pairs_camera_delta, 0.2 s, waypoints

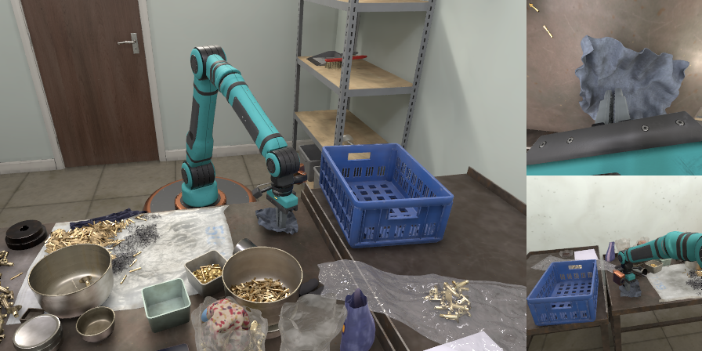R 59 158 1264, 0 89 47, -54 -39 75, 5. Camera 1511, 1 -88 -47

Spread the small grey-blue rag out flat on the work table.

position x=+6 y=+9 z=-11 rotation rx=+0.1 ry=+0.0 rz=+0.1 grip=+40
